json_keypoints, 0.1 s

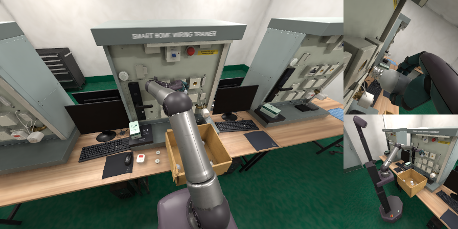R 700 -82 519, 17 -64 -75, 0 -76 64, 40, tips 16 18 124, 24 73 125, 7 73 125, -10 42 56, -22 42 51. Base. Head -12 43. Camera 25 138 949, 71 -15 -68, -20 -98 0
{"arm": {"points": [680.0, -6.1, 609.8, 700.1, -59.4, 499.9, 700.0, -105.5, 538.8], "thumb": [15.6, 17.9, 124.2], "index": [24.2, 73.0, 125.5], "middle": [6.8, 73.3, 125.2], "ring": [-10.4, 42.3, 56.0], "little": [-21.8, 41.9, 51.2]}, "base": [0.0, 0.0, 0.000], "head": [-0.202, 0.751]}

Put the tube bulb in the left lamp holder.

{"arm": {"points": [687.2, -6.0, 610.0, 707.4, -64.9, 504.9, 707.3, -99.8, 534.4], "thumb": [17.3, 39.6, 119.2], "index": [22.8, 62.1, 123.2], "middle": [6.3, 61.7, 121.9], "ring": [-10.6, 42.5, 55.7], "little": [-21.1, 41.1, 52.0]}}
